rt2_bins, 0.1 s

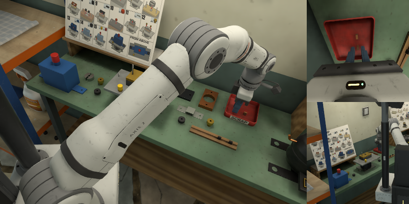R 623 364 26, 0 0 -100, -48 -87 0, 19. Base. Camera 206 -188 648, 11 68 -72, 99 -8 8

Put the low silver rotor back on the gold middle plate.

0 128 128 128 128 128 128 209 128 128 128
